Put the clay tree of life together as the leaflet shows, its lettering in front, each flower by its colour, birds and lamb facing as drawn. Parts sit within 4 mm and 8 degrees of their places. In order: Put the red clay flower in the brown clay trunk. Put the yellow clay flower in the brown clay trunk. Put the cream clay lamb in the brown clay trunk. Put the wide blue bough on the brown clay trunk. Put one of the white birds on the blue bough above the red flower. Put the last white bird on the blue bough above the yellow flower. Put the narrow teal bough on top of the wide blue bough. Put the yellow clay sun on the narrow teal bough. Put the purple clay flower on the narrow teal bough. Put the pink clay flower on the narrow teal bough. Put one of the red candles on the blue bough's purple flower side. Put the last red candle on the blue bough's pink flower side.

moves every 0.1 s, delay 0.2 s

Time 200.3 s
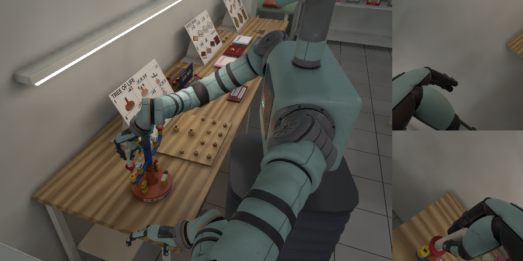C536 R444661431502600499403502523009t512527604i517547606m503550605e501637490 L469679365459591504591542491081t513510603i518411604m503410605e509606300

hold
hold
hold
R502503502
R502507502500500501500
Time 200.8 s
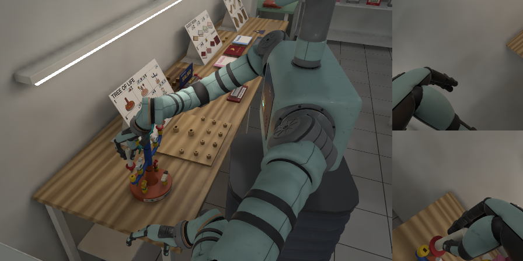C536 R445661431502600499403502523009t512527604i517547606m503550605e501637490 L469679365459591504591542491081t513510603i518411604m503410605e509606300

R501507501500499502500
R501505501
R502504501499500501500
R501503501
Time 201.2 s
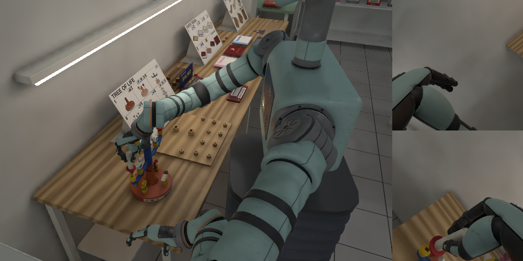C536 R445664431500600500402501522009t512527604i517547606m503550605e502638491 L469679365459591504591542491081t513510603i518411604m503410605e509606300

R501503501
R501503501
hold
hold
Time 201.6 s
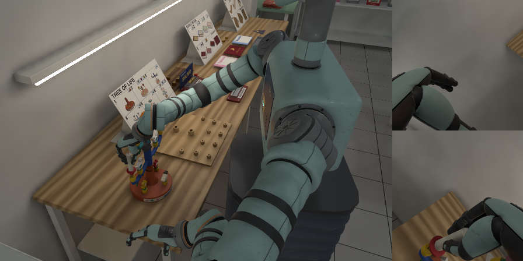C536 R445666431500600499402500522009t512527604i517547606m503550605e502638492 L469679365459591504591542491081t513510603i518411604m503410605e509606300

hold
R501502501
R501505501
R501505501t501515496m500495498
R500503501
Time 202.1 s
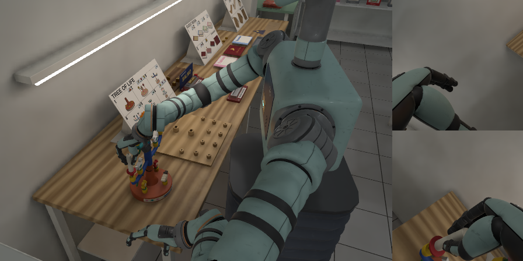C536 R445667432500600499402500522009t512527604i517547606m503550605e503639492 L469679365459591504591542491081t513510603i518411604m503410605e509606300

R500501501
hold
hold
Rt501511496i500492497m501496498
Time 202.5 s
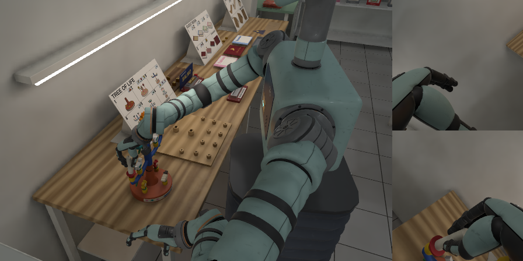C536 R444669431500600499402500522009t512527605i517547606m503550605e503639492 L469679365459591504591542491081t513510603i518411604m503410605e509606300

Rt500504499i500497499m500499499
Rt500499500i500501500m500501500
Rt500499500m500501500
Rt500498500i499502500m500502500
Rt500498500i499502500m500503500
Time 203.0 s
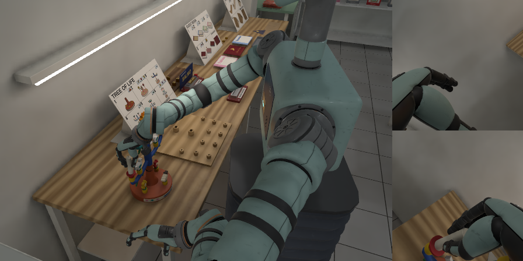C536 R444669432500600499402500522012t512525605i517549606m503551605e503639492 L469679365459591504591542491081t513510603i518411604m503410605e509606300

Rt500495500i500507500m500506500
Rt501491500i500512500m500510500
Rt501487500i501516500m500514500
Rt501487500i501515500m500513500
hold
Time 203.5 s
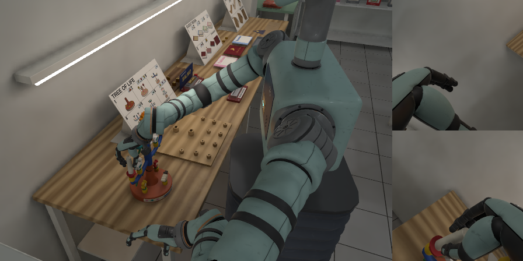C536 R444669432500600499402500522024t512520605i517556606m503557605e503639492 L469679365459591504591542491081t513510603i518411604m503410605e509606300

Rt500496499i500505499
hold
hold
R502497501
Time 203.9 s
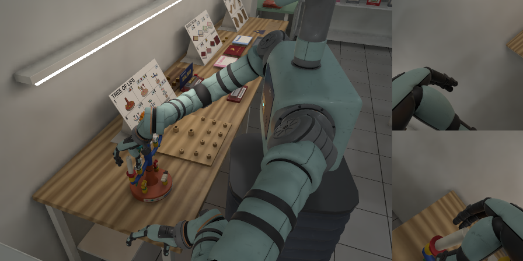C536 R444669432500600499402500522049t513508605i518570606m503570605e503639492 L469679365459591504591542491081t513510603i518411604m503410605e509606300

R502492501
R501486501
R501478501
R502471502
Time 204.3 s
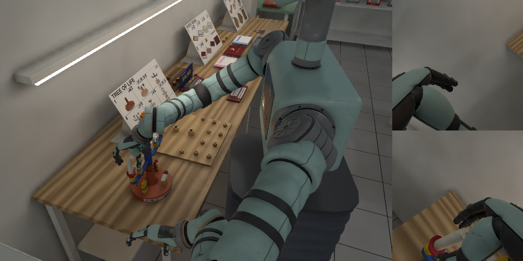C536 R444668432500600499402500522050t513508604i517571605m503570605e503639492 L469679365459591504591542491081t513510603i518411604m503410605e509606300

R503468506499498500500e494492503
R504467512498497500500e495491510
R506461518498495500500e496491514
R508455521497494501500e496489517
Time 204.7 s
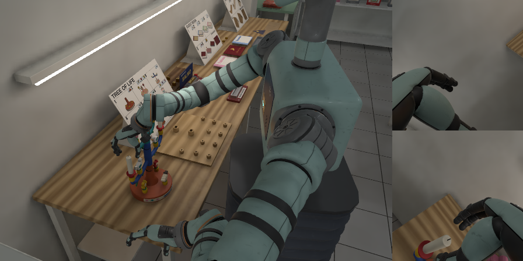C536 R445657432500600498402500521050t512508604i517571605m503570605e501637492 L469679364459591504591542491081t513510603i518411604m503410605e509606300

R509453523497492501500
R509453524497491501500
R510455525497491501500
R511456527497491501500
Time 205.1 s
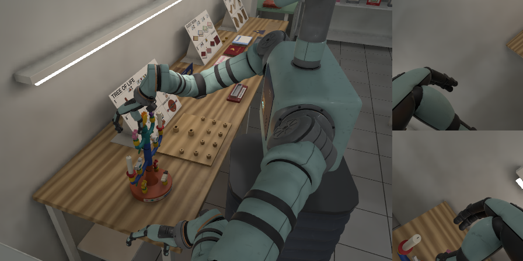C536 R447638441499600493401500512050t512508604i517571605m503570605e499632499 L469679365459591504591542491081t513510603i518411604m503410605e509606300

R514461533497491501500
R517468538496491501500e512490532
R520477542495494499500e518495534
R524484545496498497500e523495537
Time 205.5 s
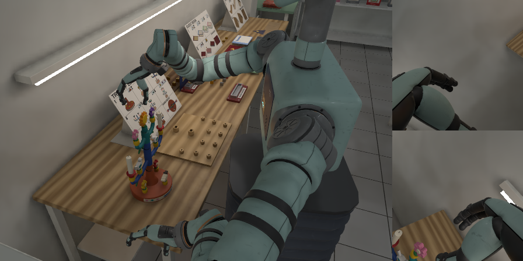C536 R452620453498599488400497498050t512508604i517571605m503570605e499624512 L469679364459591504591542491081t513510603i518411604m503410605e509606300

R527490545496501497500
R529495543496502496500
R531499538497502496500e535499532
R530500531498501497500e533502525
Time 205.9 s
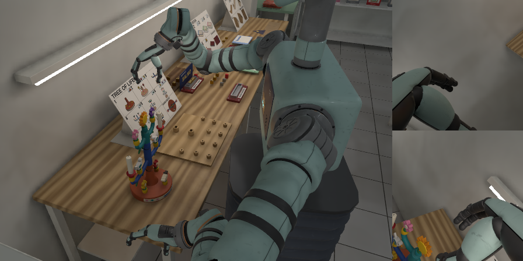C536 R461612471500598481400499493050t512508604i517571605m503570605e509622528 L469679365459591504591542491081t513510603i518411604m503410605e509606300

R524501522e527503518
R518501515499500499500
R510500508
hold
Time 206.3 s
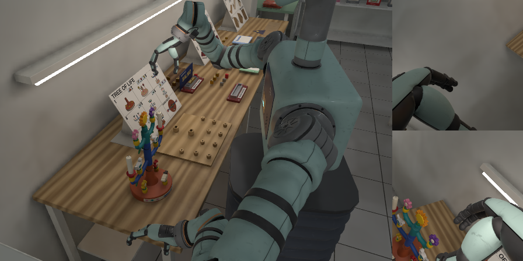C536 R473613485503597478400501495050t512508604i517571605m503570605e523623539 L469679365459591504590542491081t513510603i518411604m503410605e509606300

hold
hold
hold
R502498500
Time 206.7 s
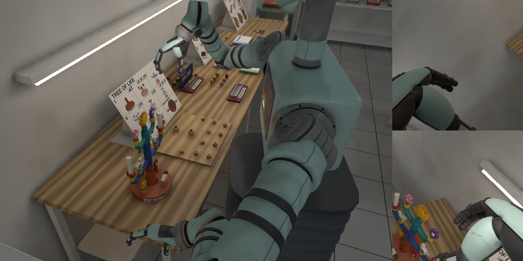C536 R475613487503597477400502495050t512508604i517571605m503570605e526623541 L469679365459591504591542491081t513510603i518411604m503410605e509606300

hold
R502498499
hold
hold
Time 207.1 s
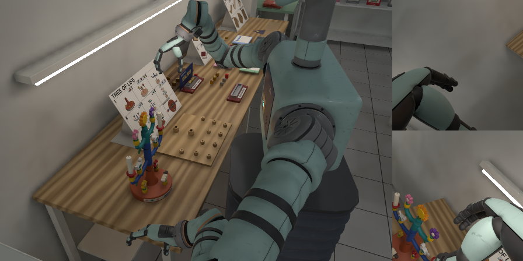C536 R475613487503597477400502495050t512508604i517571605m503570605e526623541 L469679365459591504591542491081t513510603i518411604m503410605e509606300

hold
R501499500
hold
hold
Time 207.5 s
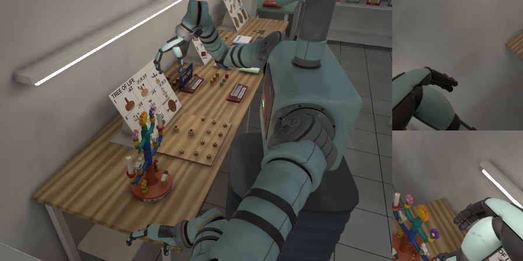C536 R475613487503597477400502495050t512508604i517571605m503570605e526623541 L469679365459591504591542491081t513510603i518411604m503410605e509606300

hold
hold
hold
hold
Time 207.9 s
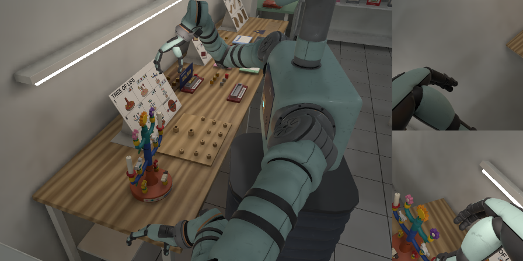C536 R475613487503597477400502495050t512508604i517571605m503570605e526623541 L469679365459591504591542491081t513510603i518411604m503410605e509606300

done
